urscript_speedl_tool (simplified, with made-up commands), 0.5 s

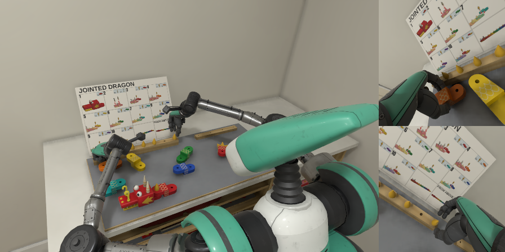R -27 639 975, -1 100 -2, -46 1 89, 31, tips 15 24 124, 24 70 125, 6 70 125, -10 40 66, -21 39 60. L -285 684 787, -12 99 12, 69 16 -71, 35, tips 14 -21 125, 24 -71 126, 7 -72 126, -10 -41 66, -21 -39 59. Base. Camera 726, 3 53 85, 100 -6 0

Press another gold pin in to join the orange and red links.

right: speedl(in_tool([0.001, 0.002, 0.002, 0.00, 0.00, 0.00]), a=5)
right: rq_move(174)
right: set_thumb([0.000, 0.000, 0.000])
right: set_index([0.000, 0.000, 0.000])
right: set_middle([0.000, 0.000, 0.000])
right: set_ring([0.000, 0.000, 0.000])
right: set_little([0.000, 0.000, 0.000])
left: speedl(in_tool([0.020, 0.019, -0.051, -0.01, 0.01, 0.04]), a=5)
left: rq_move(206)
left: set_thumb([0.004, -0.026, -0.007])
left: set_index([-0.003, 0.014, -0.004])
left: set_middle([0.000, 0.014, -0.005])
left: set_ring([0.000, 0.000, -0.009])
left: set_little([0.001, -0.002, -0.009])
set_base([0.000, 0.000, 0.000])
